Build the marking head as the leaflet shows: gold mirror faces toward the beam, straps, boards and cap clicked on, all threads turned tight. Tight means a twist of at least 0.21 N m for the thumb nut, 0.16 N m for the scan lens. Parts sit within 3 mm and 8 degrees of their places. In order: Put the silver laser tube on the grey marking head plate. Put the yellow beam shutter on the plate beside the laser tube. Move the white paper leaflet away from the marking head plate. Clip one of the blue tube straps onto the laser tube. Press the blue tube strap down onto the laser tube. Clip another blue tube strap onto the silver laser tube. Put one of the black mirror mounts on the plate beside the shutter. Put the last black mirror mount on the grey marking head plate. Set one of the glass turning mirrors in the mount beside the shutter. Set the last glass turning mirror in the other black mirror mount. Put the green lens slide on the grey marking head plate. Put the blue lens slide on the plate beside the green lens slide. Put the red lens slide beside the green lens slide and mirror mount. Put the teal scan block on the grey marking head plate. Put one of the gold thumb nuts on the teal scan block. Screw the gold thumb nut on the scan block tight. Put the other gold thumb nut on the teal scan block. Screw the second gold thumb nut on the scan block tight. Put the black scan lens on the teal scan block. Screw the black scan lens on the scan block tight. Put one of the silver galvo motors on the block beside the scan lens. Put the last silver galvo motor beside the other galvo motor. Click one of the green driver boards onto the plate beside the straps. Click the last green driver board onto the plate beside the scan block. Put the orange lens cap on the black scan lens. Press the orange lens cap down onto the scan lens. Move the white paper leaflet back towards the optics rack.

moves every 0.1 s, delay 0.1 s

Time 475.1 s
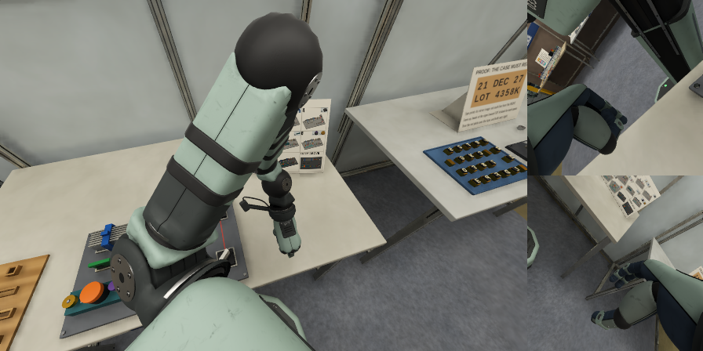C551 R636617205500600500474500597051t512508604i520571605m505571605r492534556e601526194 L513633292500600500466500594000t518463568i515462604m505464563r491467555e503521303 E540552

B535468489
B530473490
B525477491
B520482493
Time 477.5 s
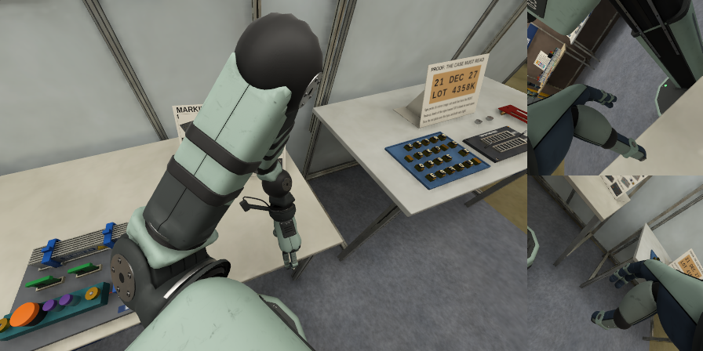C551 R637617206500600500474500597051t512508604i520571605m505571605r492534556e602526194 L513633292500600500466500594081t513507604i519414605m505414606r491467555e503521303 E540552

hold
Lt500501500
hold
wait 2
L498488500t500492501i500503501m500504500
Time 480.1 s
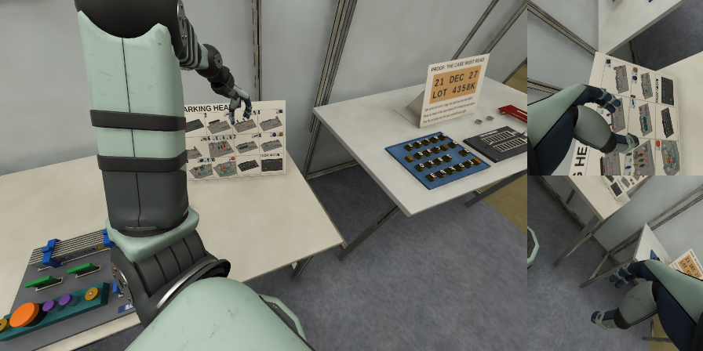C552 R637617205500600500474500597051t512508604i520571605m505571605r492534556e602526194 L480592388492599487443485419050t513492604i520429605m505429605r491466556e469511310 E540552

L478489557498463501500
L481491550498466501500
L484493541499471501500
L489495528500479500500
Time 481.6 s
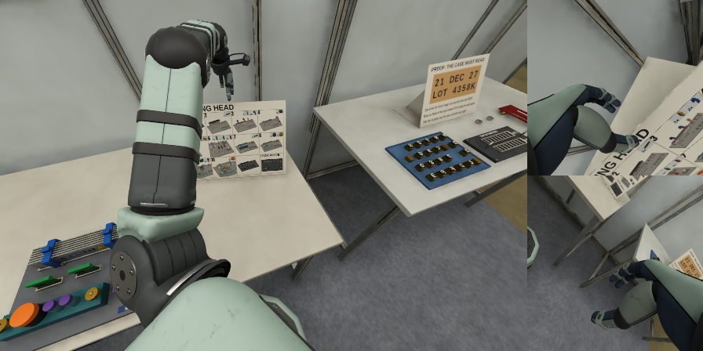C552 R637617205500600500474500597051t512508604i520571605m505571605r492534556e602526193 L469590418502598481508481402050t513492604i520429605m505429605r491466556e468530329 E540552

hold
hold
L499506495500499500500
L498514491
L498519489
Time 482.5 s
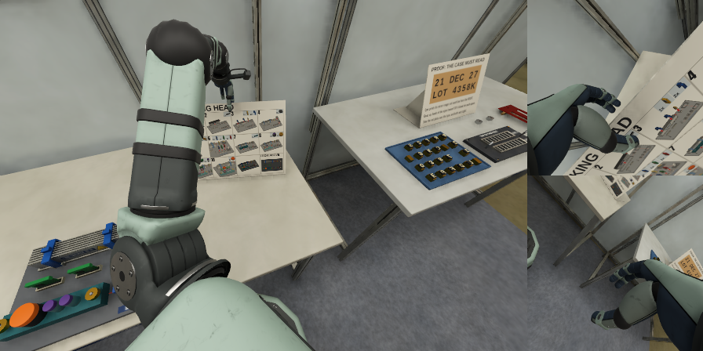C552 R637617205500600500474500597051t512508604i520571605m505571605r492534556e602526193 L469599413502598481509481402050t513492604i520429605m505429605r491466556e470527327 E540552

L499501498
L499500499
hold
Lt500498500i500501500m500502500
Lt500495500i500505500m500505500
Lt500495500
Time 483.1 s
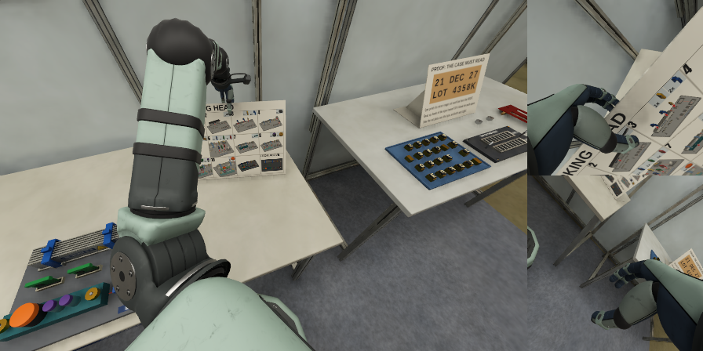C552 R637617205500600500474500597051t512508604i520571605m505571605r492534556e602526193 L469601411502598481509481402050t513492604i520429605m505430605r491466556e471527327 E540552

Lt500495500i500505500m500505500
Lt500496500i500505500m500505500
Lt500496500i500505500m500505500
Lt500496500i500505500m500505500
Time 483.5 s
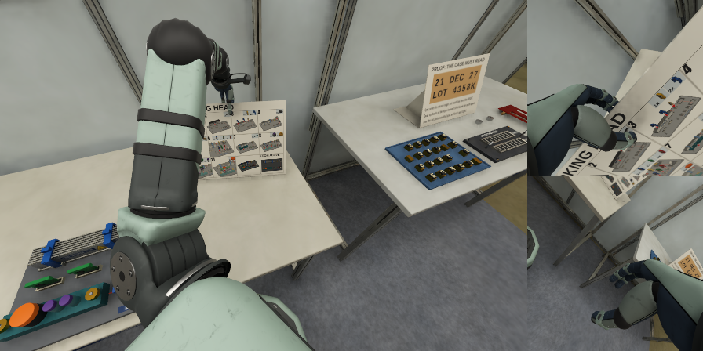C552 R637617205500600500474500597051t512508604i520571605m505571605r492534556e602526193 L469601411502598481509481402038t513486605i520435606m505436605r491466556e471527327 E540552

Lt500496500i500506500m500505500
Lt500496500i500506500m500505500
Lt500496500i500506500m500505500
Lt500496500i500506500m500505500
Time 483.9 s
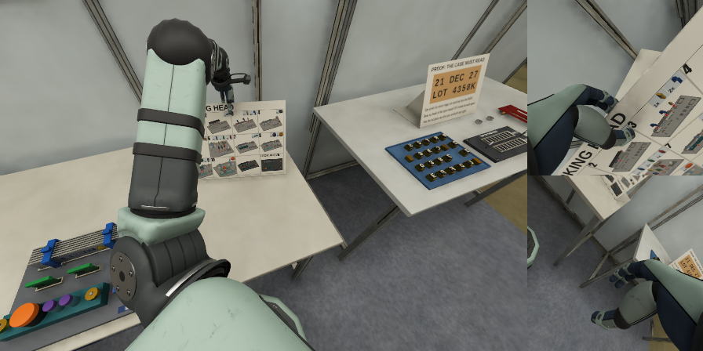C552 R637617205500600500474500597051t512508604i520571605m505571605r492534556e602526193 L469601411502598481509481402026t513481605i520443606m505443605r491466556e471527327 E540552

Lt500495500i500506500m500505500
Lt500495500i500506500m500505500
Lt499495500i500506500m500505500
Lt499495500i500506500m500505500
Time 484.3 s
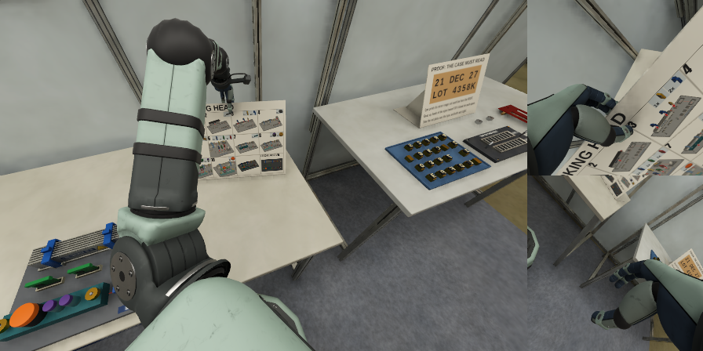C552 R637617205500600500474500597051t512508604i520571605m505571605r492534556e602526193 L469601411502598481509481402014t513476605i520450606m505449605r491466556e471527327 E540552

Lt500495500i500507500m500505500
Lt500495500m500505500
Lt500498500
Lt501491497i499504498m500503498r500500499
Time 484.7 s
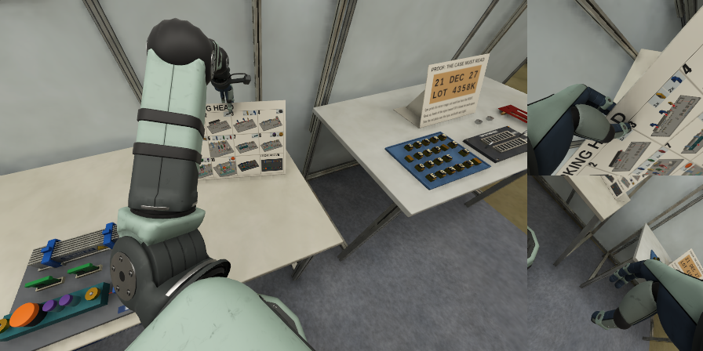C552 R637617205500600500474500597051t512508604i520571605m505571605r492534556e602526193 L469601411502598481509481402003t513472605i520457606m505455605r491466556e471527327 E540552

Lt502479491i497511495m499507495r500500497
Lt504468483i495515492m499512492
Lt504469483i495516492m499513492
Li494517491r500500498
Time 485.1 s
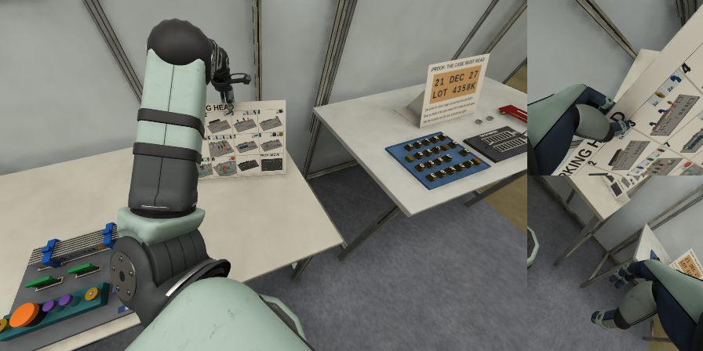C552 R637617205500600500474500597051t512508604i520571605m505571605r492534556e602526193 L469601411502598481509481402000t513468604i521458605m504457604r491466553e471527327 E540552

Lr500500498
L499499498i495518491m498514492r500500498
L500497493r500500498
L501495487
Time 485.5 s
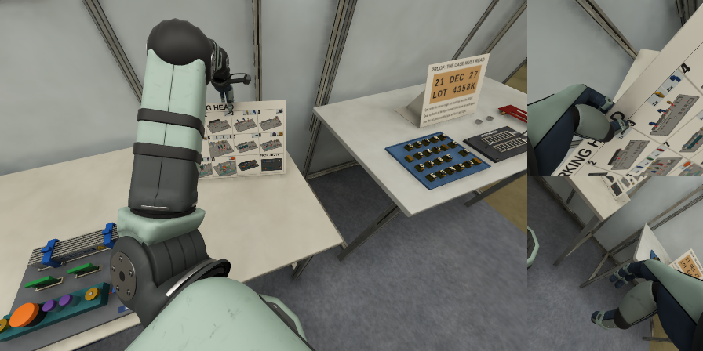C552 R637617205500600500474500597051t512508604i520571605m505571605r492534556e602526193 L469601411502598481509480402000t512467604i520458605m506457604r491466551e471527327 E540552

L501494482m498513491r500499498
L501493481
L501492482
L501492483r500499498
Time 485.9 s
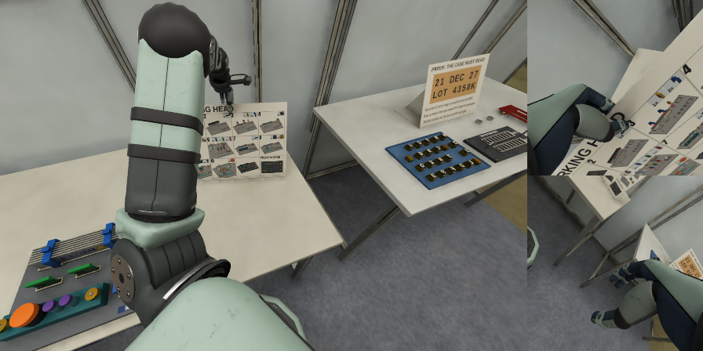C552 R637617205500600500474500597051t512508604i520571605m505571605r492534556e602526193 L470599405502598481509480402000t512468604i520458605m505458604r491465549e472522322 E540552

L501492483
L501493483
L500492483
L500492483
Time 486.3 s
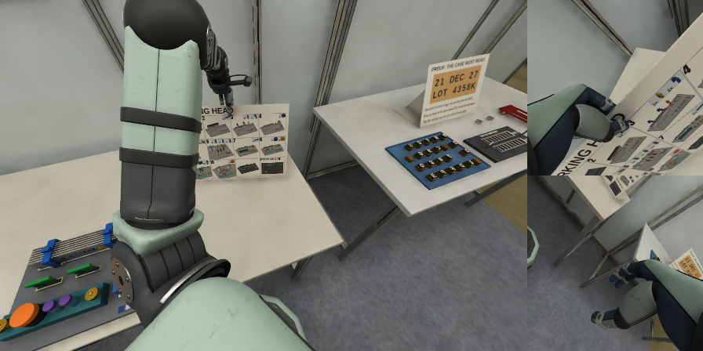C552 R637617205500600500474500597051t512508604i520571605m505571605r492534556e602526193 L471596398502598481509481402000t512468604i519459605m505458604r491464547e474516316 E540552

L501491483
L501490484
L500483489
L500474494
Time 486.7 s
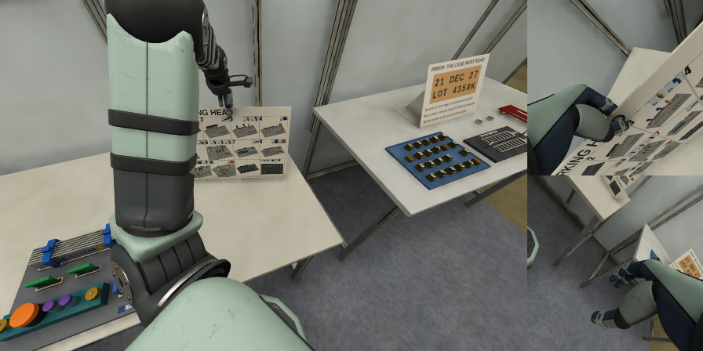C552 R637617205500600500474500597051t512508604i520571605m505571605r492534556e602526193 L472593391502598481509481402000t512468604i519459605m505458604r491464547e475512310 E540552

L500463498
L500455500
L499453500
L499457500
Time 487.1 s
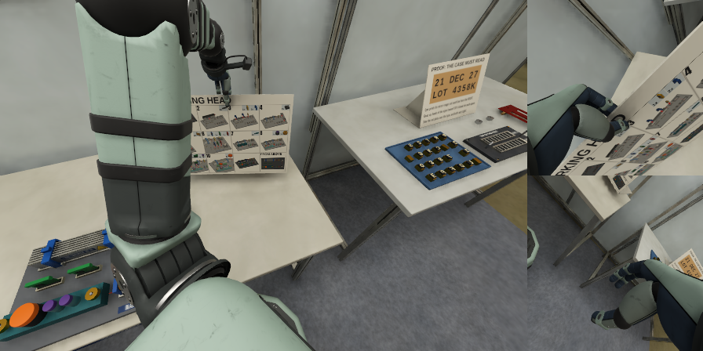C552 R637617205500600500474500597051t512508604i520571605m505571605r492534556e602526193 L472579390502598481509481402000t512468604i519459605m505458604r491464547e473508304 E540552

L499466500
L499476499
L498488499
hold
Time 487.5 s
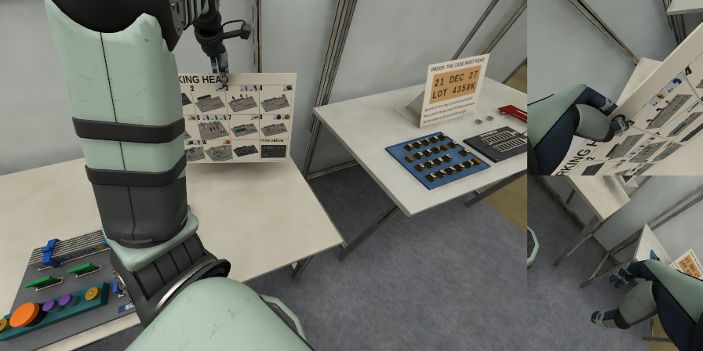C552 R637617205500600500474500597051t512508604i520571605m505571605r492534556e602526194 L472565390502598481509481402000t512468604i519459605m505458604r491464547e472507301 E540552

hold
hold
L499499499 B499502501
B495506505
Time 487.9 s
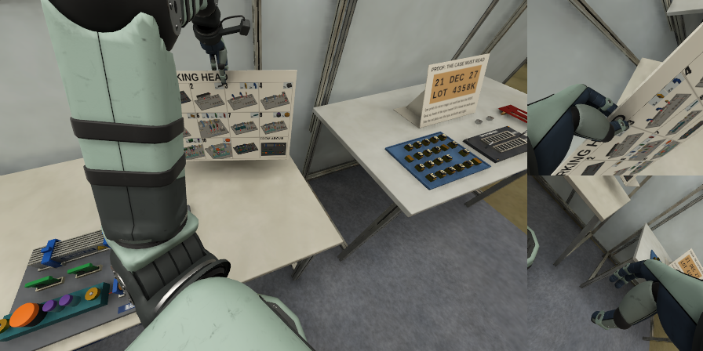C552 R637617205500600500474500597051t512508604i520571605m505571605r492534556e602526193 L472564390502598481509481402000t512468604i519459605m505458604r491464547e471507301 E540552

B489513510
B483520516
B477526521
B472532526
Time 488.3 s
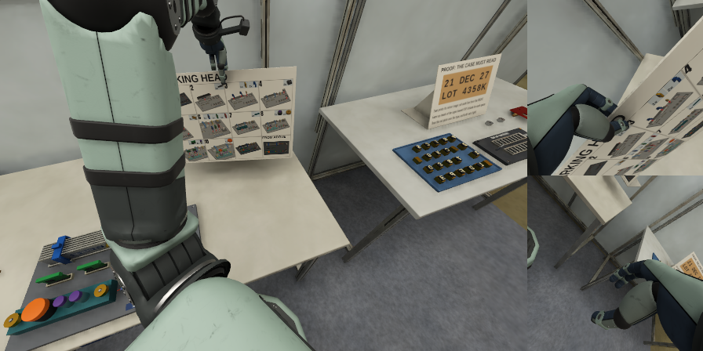C551 R636617205500600500474500597051t512508604i520571605m505571605r492534556e599526194 L471564390501598481509481402000t512468604i519459605m505458604r491464547e469506301 E540552

B467537530
B464542533
B460545537
B457549540
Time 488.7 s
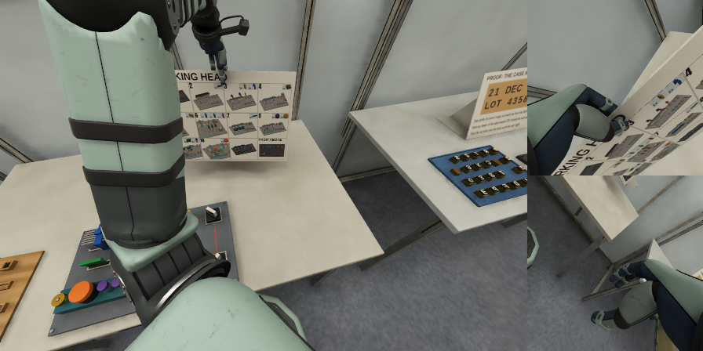C552 R636617205500600500474500597051t512508604i520571605m505571605r492534556e601526193 L471564390502598481509481402000t512468604i519459605m505458604r491464547e471506301 E540552

B454551542
B453553543
R498499499 B451554544
B452553543
